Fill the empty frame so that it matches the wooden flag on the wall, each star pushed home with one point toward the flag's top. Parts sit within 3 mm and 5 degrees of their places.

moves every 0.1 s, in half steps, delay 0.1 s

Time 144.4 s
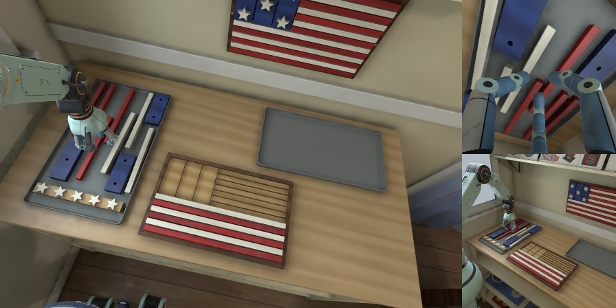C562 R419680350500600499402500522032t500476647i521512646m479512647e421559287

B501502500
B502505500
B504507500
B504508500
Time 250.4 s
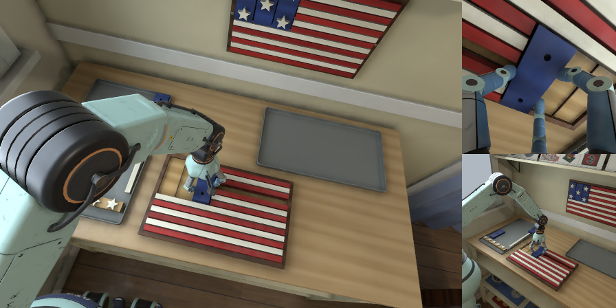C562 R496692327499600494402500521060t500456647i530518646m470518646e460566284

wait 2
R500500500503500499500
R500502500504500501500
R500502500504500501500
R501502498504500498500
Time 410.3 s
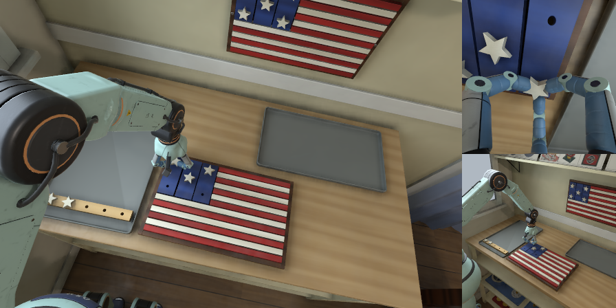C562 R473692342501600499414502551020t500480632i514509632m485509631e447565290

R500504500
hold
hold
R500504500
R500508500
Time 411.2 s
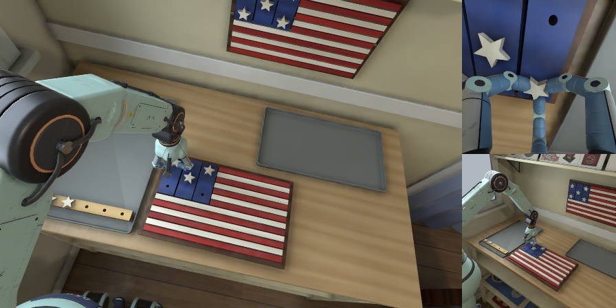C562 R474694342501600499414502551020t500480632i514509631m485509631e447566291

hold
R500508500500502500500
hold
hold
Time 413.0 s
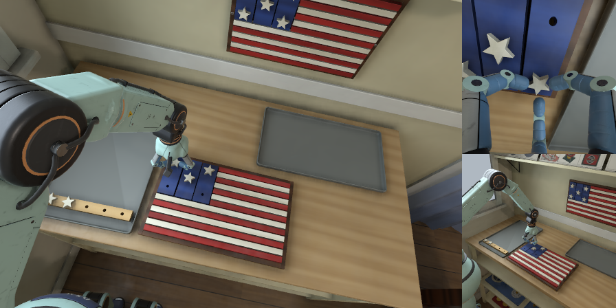C562 R474691342500600500414500551031t500476632i520512632m480512633e448564289

R500502500m504497500
Rt500503500i496498500m505497500
R500504500t500503500i496498500
R500508500t500503500i496498500m505498500
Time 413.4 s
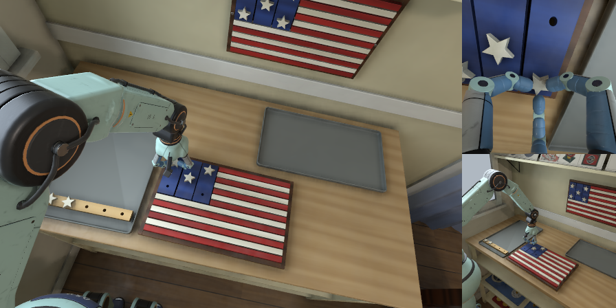C562 R474691342500600500414500551019t500483633i515509632m485508633e448565289

R500510500t500504500i496498500m505498500
R498514499t500504500i496498500m504498500
R498518499i501500501m504498501
R500524500t500503501m503498501
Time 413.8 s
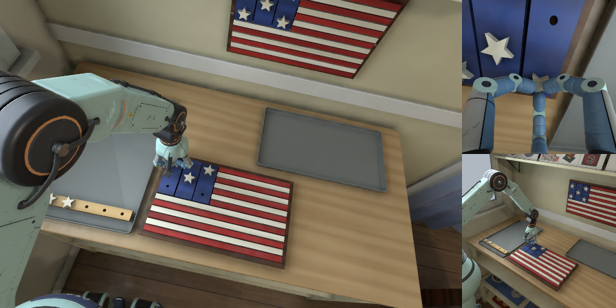C562 R474692342500600500414500551009t500487631i511507631m490506631e448565290

R499528497499500502500m499500501
R498532496t500502502
R498532496t500502502i502502502
Rt500501503m497501503
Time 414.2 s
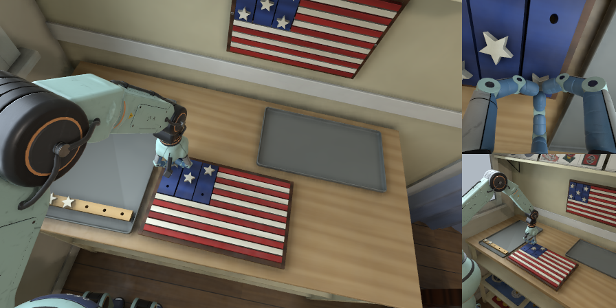C562 R474692342500600501414500551005t500492629i512506629m491506629e448566290

Ri503502503m497501503
Rt500500504m496501504
Rt500500504
Rt500496503i501501503m498500503
Rt500499501i497499500m502498500
Rt500502500i494497498m506496498
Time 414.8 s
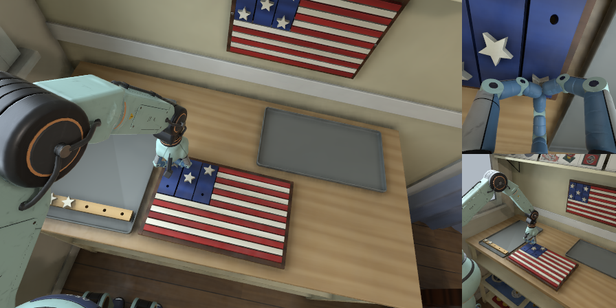C562 R474693342500600501414500552003t500495628i512506628m491506628e448566290

R499526497t500503500i493497498m507496498
R499518497
R499510497
R499502497
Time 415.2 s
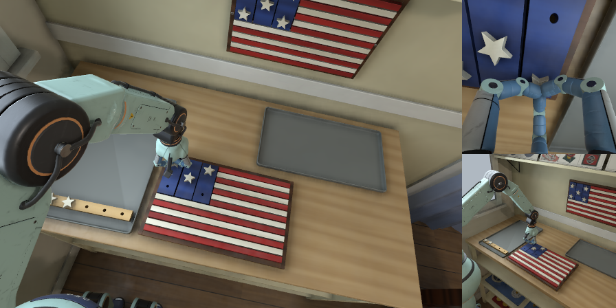C562 R474693342500600501414500552000t500495628i510505628m492505628e448566290

R501494496t500503500i495497498m506496497
R499492497i494497497m506496496
R500492500t500504498m507495495
Rt500501503i500500504m501499503
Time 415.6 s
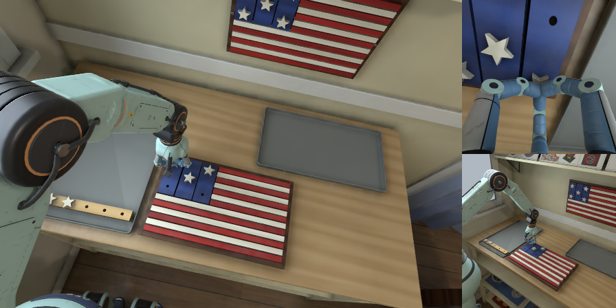C562 R474691342500600500414500551000t500496629i508505629m493505630e448565289

R500498500
Ri499499503m502498502
Rt500501500i496498500m504497499
Rt500492500i502501500m496501499
R500500500t500481501i513507500m486507499
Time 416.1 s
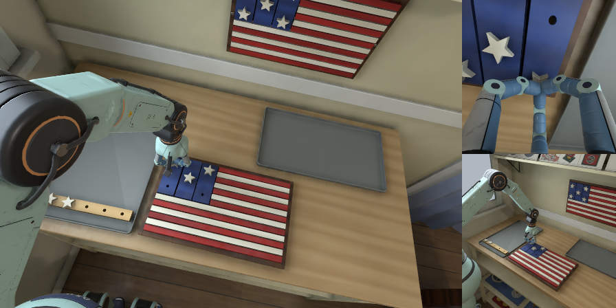C562 R474691342500600500414500551000t500494633i508505633m493505634e448564289

R500498500t500482501i513507499
Rt500489500
Rt500496499
R500500500
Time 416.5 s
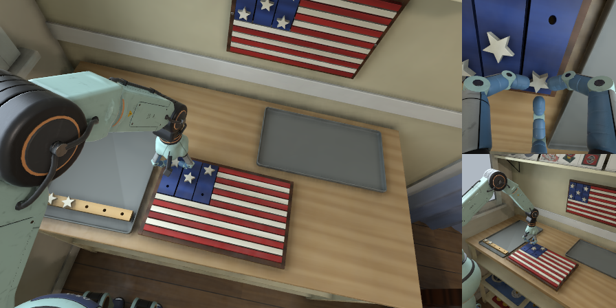C562 R474690342500600500414500551031t500476634i520511632m480512633e448564289

Rt500500499
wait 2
R497494498
R490486493
R476482486500496500500
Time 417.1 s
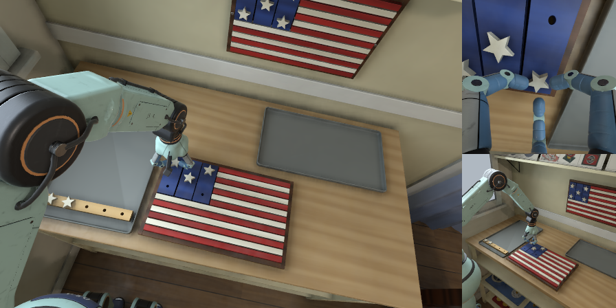C562 R473689342500600500414500551032t500476633i521512632m479512633e447563288

R460482480500494500500
R443490474500492500500
R429500467500490500500
R422504465500488500500
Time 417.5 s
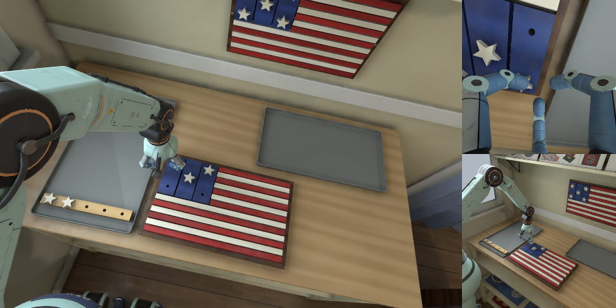C562 R463686337500600500412500547032t500476633i521512632m479512633e440556285

R422502465499488502500
R421502464499490502500
R421502464500490500500
R419502463500490500500
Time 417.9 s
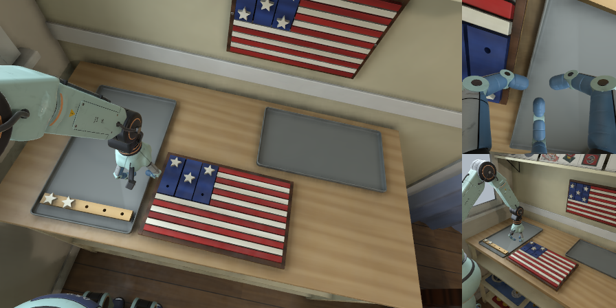C562 R446687329500600500408500540032t500476633i521512632m479512633e431551282

R421502464499490502500
R422502465499488502500
R424502466499488502500
R424502466499490502500
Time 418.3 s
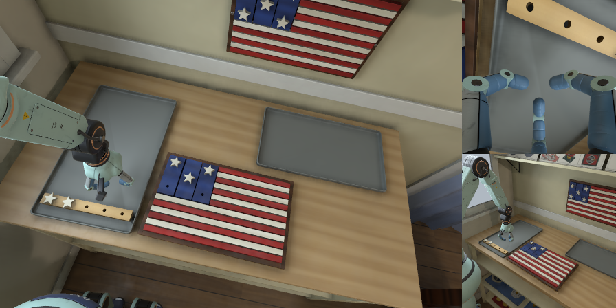C562 R431687322500600500405500533032t500476633i521512632m479512633e425548281

R424502466500490500500
R422502465500490500500
R424504463499490502500
R433510467499490502500
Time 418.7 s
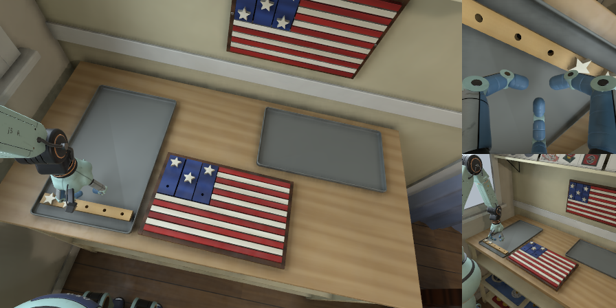C562 R411688313501600500403501524032t500476633i521512632m479512633e413545278

R444516472499492502500
R463518480
R481518489
R493510496
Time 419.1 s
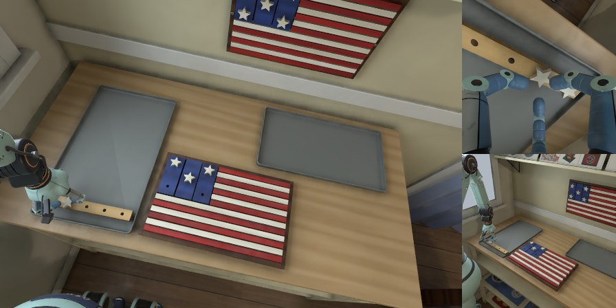C562 R401691308500600500402500520032t500476633i521512632m479512633e407547279

R498502499
hold
hold
R501506498500498500500
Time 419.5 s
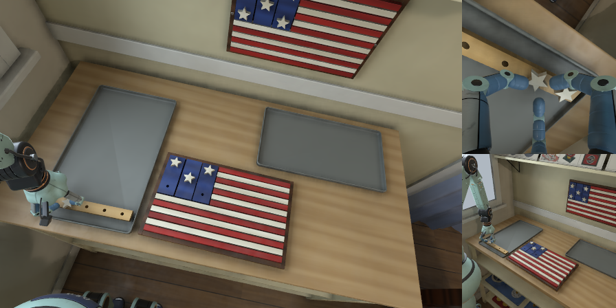C562 R400692308500600500402500520032t500476633i521512632m479512633e407547280

R501510496
R501514496
R499516497
R498512499
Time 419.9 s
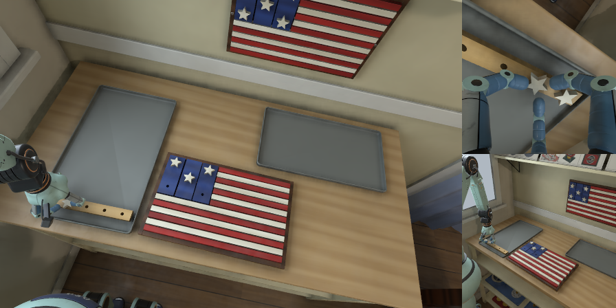C562 R401694307500600500402500519032t500476633i521512632m479512633e407549282

R499508502
hold
R500502500
hold
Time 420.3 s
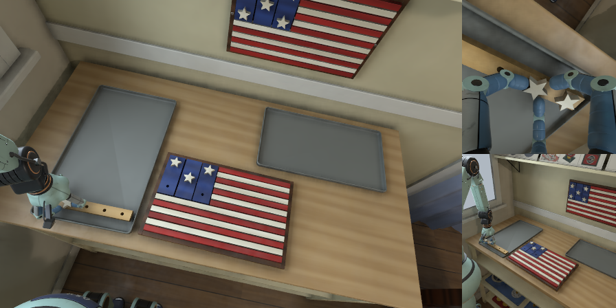C562 R400696307500600500402500519032t500476633i521512632m479512633e407550283

hold
Rt500505500i496498500m505497500
hold
Rt500505500i496498500
Rt500503500i496498500m505497499
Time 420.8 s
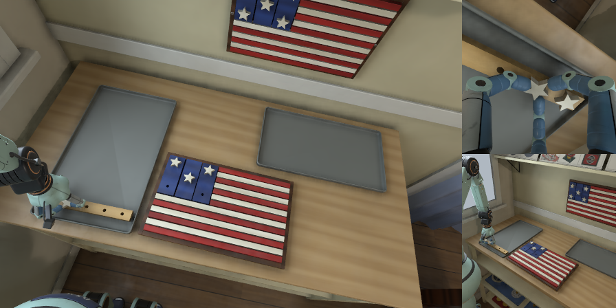C562 R400696307500600500402500519025t500480633i518511632m483510633e407550283

Rt500499500i500499500m501499499
Rt500501498i498498498m503498497
Rt500502497i497497497m504497497
Rt500503498i497498498m503498498
Rt500504498i497498499m502497499
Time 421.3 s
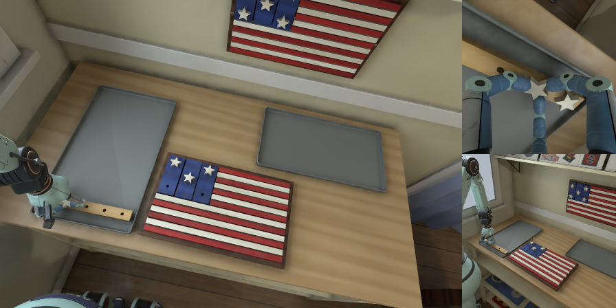C562 R400696307500600500402500519021t500479632i516509631m486509631e407550283

hold
Ri499498499
hold
hold
R500498500
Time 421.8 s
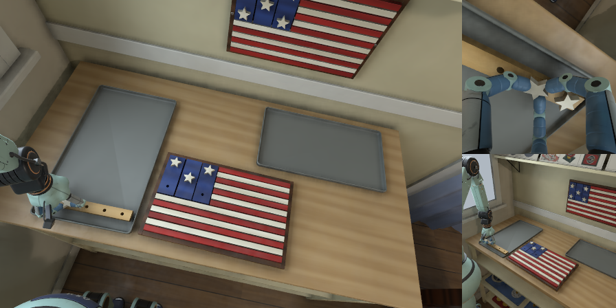C562 R400696307500600500402500519020t500480632i514509631m486509631e407550283

R500494500
R500490500i500497499m500496499
R500488500
R500488500
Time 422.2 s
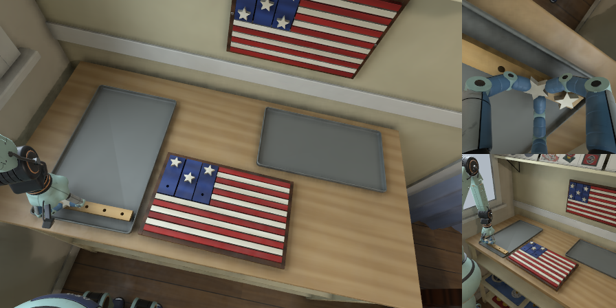C562 R400694307500600500402500519020t500480632i514509631m486509631e407549281

R500486500
R500484500
R500484500
hold
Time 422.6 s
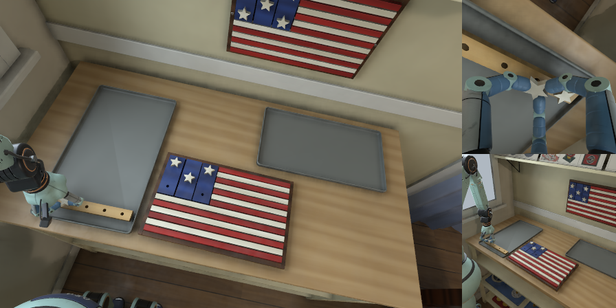C562 R400691307500600500402500519020t500480632i515509631m486508631e407546278

hold
Ri501497500m500497500
hold
R503498499
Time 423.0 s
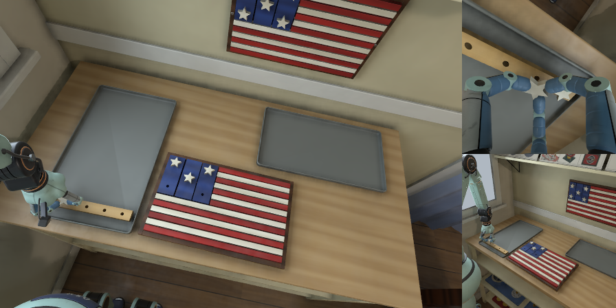C562 R400691307500600500402500519020t500480632i515509631m486508632e407546278

R504492501
R509486501
R521482502
R531482504501504498500
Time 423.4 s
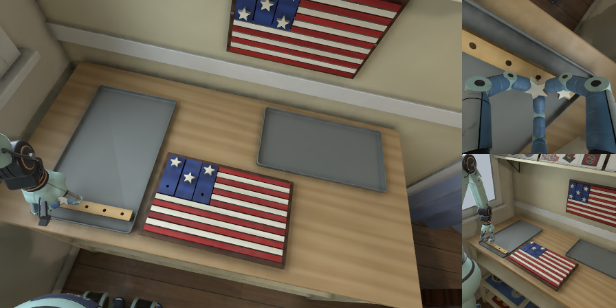C562 R401689307500600500402500519020t500480632i515509631m486508632e408545277

R545490504499506497500
R557494505498508499500
R566496506498508499500
R573498506499508497500
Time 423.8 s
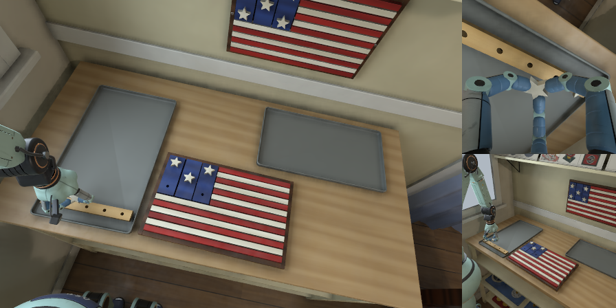C562 R413686308500600499403501524020t500480632i515509631m486508632e416543275

R575500507499508497500
R573500506501506498500
R572500507499506497500
R573502510499508497500
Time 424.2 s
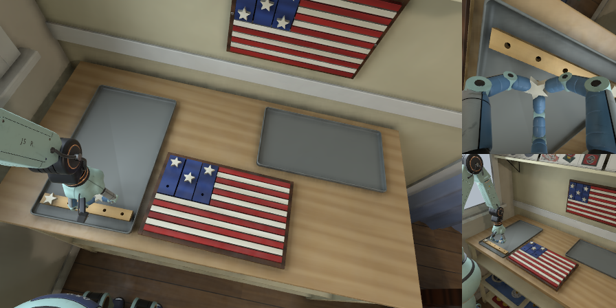C562 R427686309501600499404501528020t500480632i515509631m486508632e422544275

R573502513499508497500
R573498513499506497500
R572498512499506497500
R574500509499508497500
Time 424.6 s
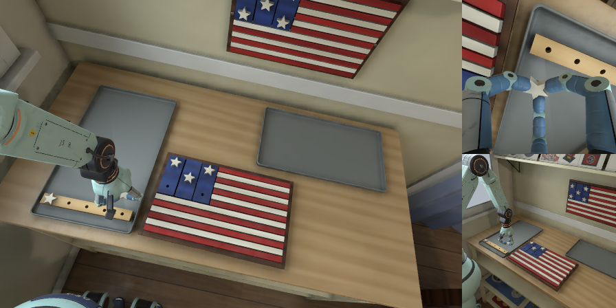C562 R445686312502600499406503534020t500480632i515509631m486508632e433546276

R575500507498508499500
R577500508498506499500
R575502510499506497500
R575502510499508497500
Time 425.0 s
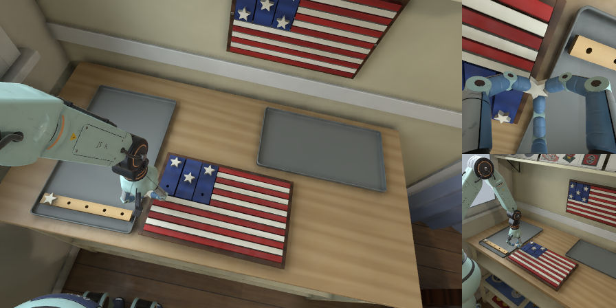C562 R460686313502600497408503538020t500480632i515508631m486508632e439548276

R574502509499508497500
R574502509501506498500
R575502507501508498500
R572500507499508497500
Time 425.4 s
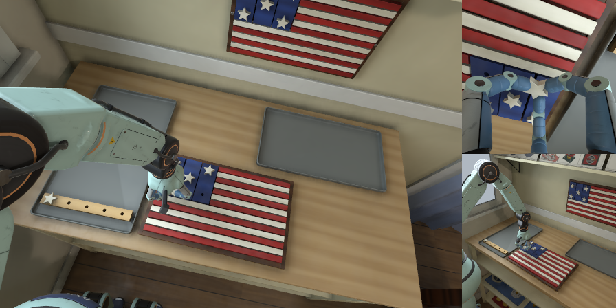C562 R476687315503600497410504543020t500480632i515508631m486508632e448552277

R565502507499506497500
R559504506499506497500
R548510503499506497500
R537514503
